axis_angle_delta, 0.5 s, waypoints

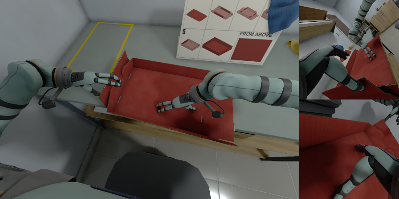R 394 -38 775, 1 0 -100, -18 98 0, 81, tips 11 -32 88, 23 117 86, -4 125 89. L 376 218 905, 17 -48 -86, -29 81 -51, 81, tips 13 8 102, 18 -90 104, 3 -89 106. Base. Head 12 48. Camera 195 17 1237, 44 14 -89, 20 -98 -5

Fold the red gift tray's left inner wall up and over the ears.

right position: 0.1 0.0 -0.8; rotation: -0.54 0.36 -0.76 1.7; gripper: 8.0; thumb: 0.1 0.1 0.1; index: 0.0 0.0 0.0; middle: -0.4 -1.5 1.1
left position: 0.2 -2.9 0.2; rotation: -0.99 -0.05 -0.12 0.2; gripper: 8.0; thumb: -0.1 -0.2 0.0; index: 0.0 -0.1 -0.1; middle: 0.0 -0.1 0.0
base: 0.0 0.0 0.0
head: -0.2 0.0
